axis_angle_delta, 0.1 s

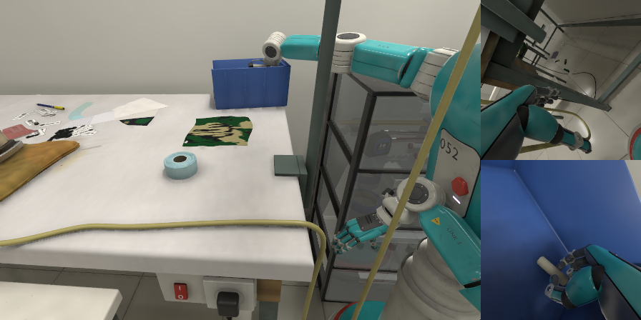R 393 -493 805, -2 13 -99, 22 -97 -13, 4, tips 11 20 72, 12 37 73, 4 29 45, -6 27 39, -14 27 36. L 207 -7 631, 0 0 -100, -100 0 0, 63, tips 10 8 81, 14 -69 82, 3 -70 83, -8 -70 80, -19 -69 68. Camera 398 357 1058, 9 -85 -52, -100 -9 -3

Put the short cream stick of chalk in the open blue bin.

right position: 0.0 0.0 0.0; gripper: 0.7; thumb: 0.0 -0.3 0.0; index: 0.0 0.4 0.0; middle: 0.0 0.0 0.0; ring: 0.0 0.0 -0.1; little: 0.0 0.0 0.0
left position: 0.0 0.0 0.0
